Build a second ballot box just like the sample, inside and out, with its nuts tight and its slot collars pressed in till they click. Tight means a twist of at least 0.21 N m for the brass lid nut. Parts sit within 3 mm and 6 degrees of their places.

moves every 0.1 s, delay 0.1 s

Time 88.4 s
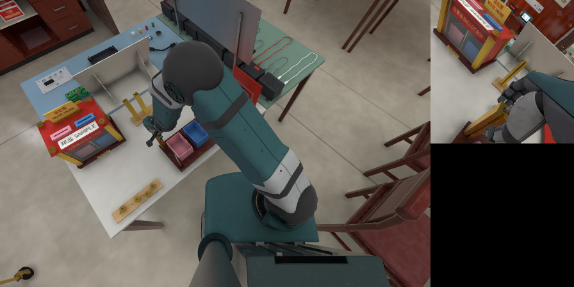C566 R431687346496600496426500568046t515516624i521577625m504578625e490557306 E500566

Ri501500500
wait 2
R500492500t500497500i500503500m500503500
R500482500
R501471500
R499464502
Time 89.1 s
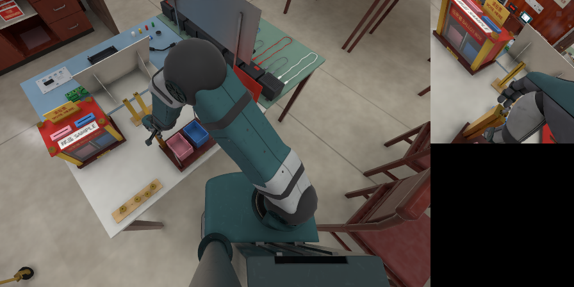C566 R431682346496600496426500568051t515514624i521580625m504580625e494552303 E500566

R490468510
R479477520
R470489529500501500500
R465497535500502500500
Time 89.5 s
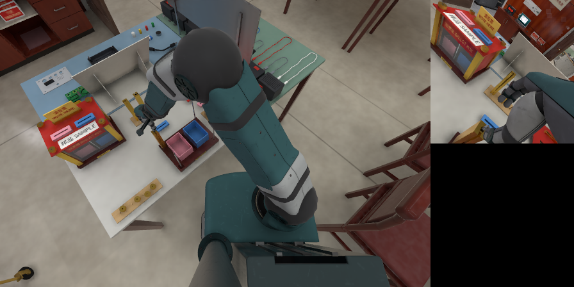C566 R427670350496600496426500568052t515514624i521580625m504581625e496549302 E500566

R464501537500502500500
R463502538500502501500
R464502538500502501500
R464502539500502501500
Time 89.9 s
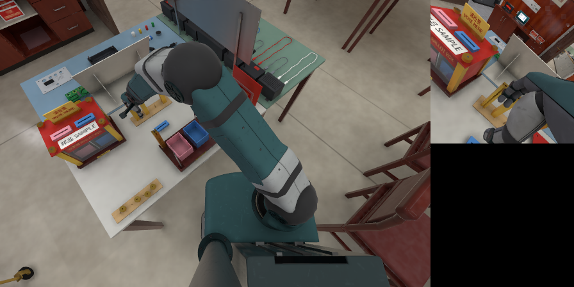C566 R409670368496600495428501570052t515514624i521580625m504581625e487565310 E500566

R464502539
R466503538501502501500
R471509532
R478515525
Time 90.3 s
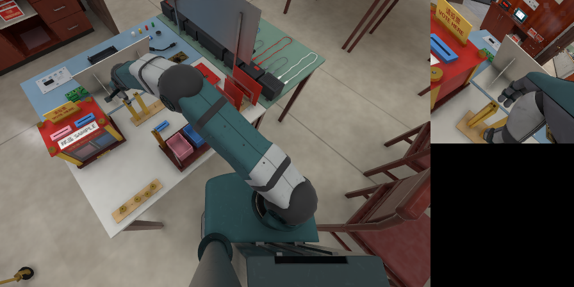C566 R394671384496600494430501571052t515514624i521580625m504581625e480586318 E500566

R488518514501501501500
R497517505
R500509501
R501503500
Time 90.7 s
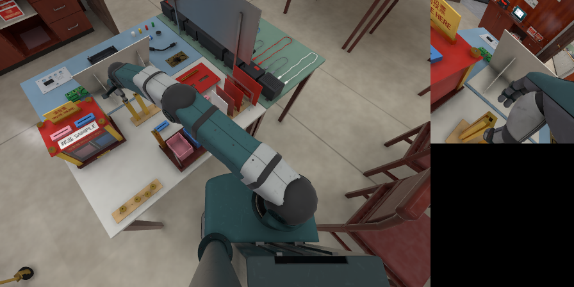C566 R389678389495600494431501572052t515514624i521580625m504581625e478597320 E500566

hold
hold
R500506500500501501500
R499512500
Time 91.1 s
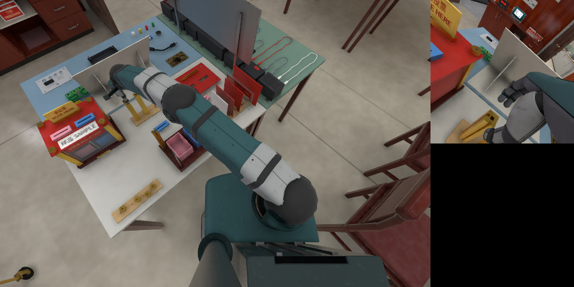C566 R389679389494600495431500572052t515514624i521580625m504581625e478597320 E500566

R499517501
R500519501
R500517500
R500514500
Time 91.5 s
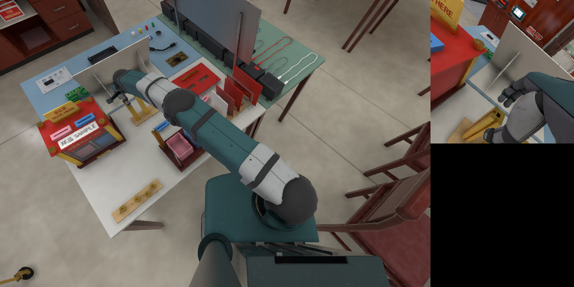C566 R389686389494600495431500573052t515514624i521580625m504581625e478603320 E500566

R500508499
hold
R501499500
R501499500500501500500
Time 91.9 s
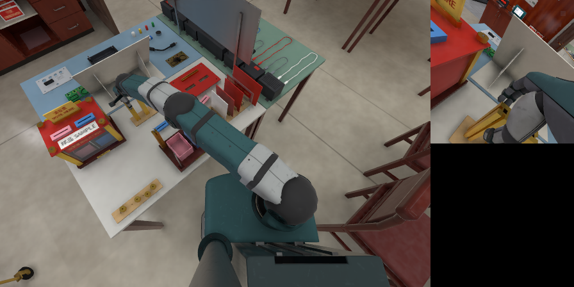C566 R389689389494600495431500573052t515514624i521580625m504581625e478604320 E500566

hold
hold
R500500500500500500500t500506500i500495500m500495500
hold
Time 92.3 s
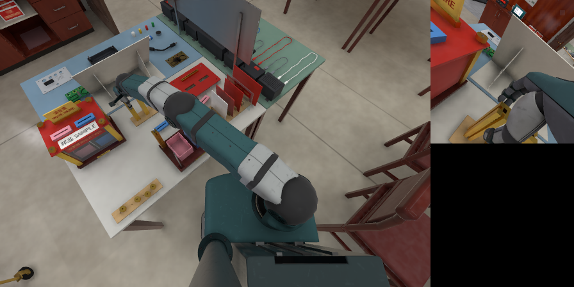C566 R389689389494600494432500573050t515515624i521579625m504580625e477604320 E500566

Ri500495500m500495500
Rt500504500i500495500m500495500
Ri500495500m500495500
Rt500503500i500495500m500495500
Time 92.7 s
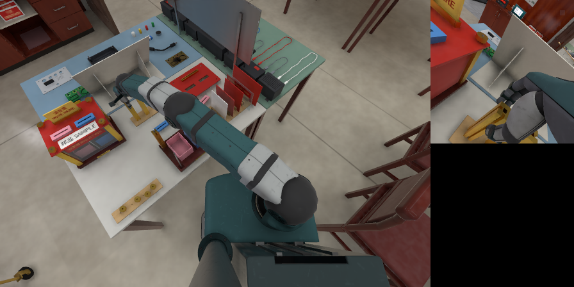C566 R389689389494600494432500573037t515521624i521572625m505572625e477604320 E500566

Rt500503500i500495500m500495500
Rt500503500i500495500m500495500
Rt500503500i500495500m500495500
Rt500504500i500495500m500495500
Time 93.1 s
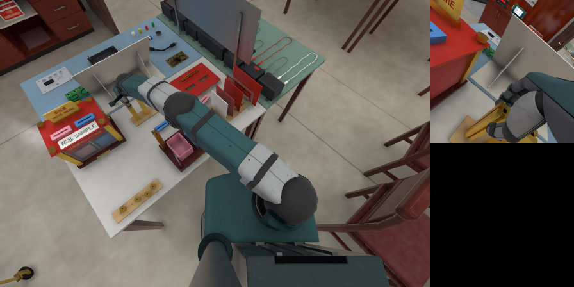C566 R389689389494600494432500573028t515524624i521567625m505567625e478604320 E500566

Rt500504500i500495500m500495500
Rt500504500i500495500m500495500
Rt500499500i500499500m500495500
Rt500506499i500496499m500499499
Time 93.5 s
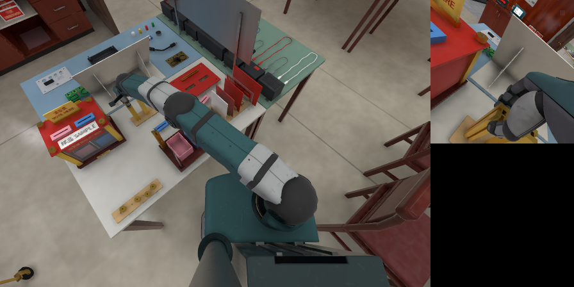C566 R389689389494600494432500573021t515526624i521562626m505562626e477604320 E500566

Rt501512497i499493497m500498498
Rt501513497
Ri500493498m500496499
Ri500492498
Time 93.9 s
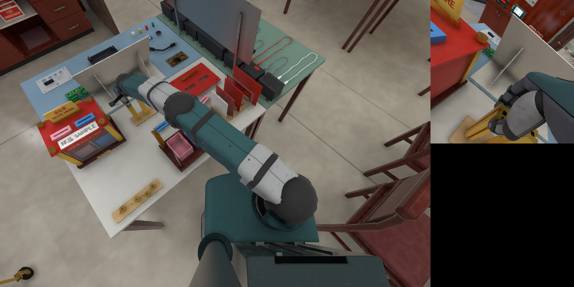C566 R389689389494600494432500573017t515529624i521561625m504561625e478604320 E500566

hold
hold
R500491500
R500482500
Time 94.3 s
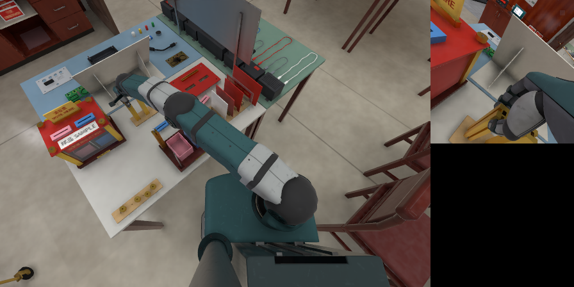C566 R389688389494600494432500573018t515528624i521561625m504561625e478603320 E500566

R500473500t501513497i499491497m500495498
R501466500
R501457500t501516495i499489496m500494497
R500450500t501517495
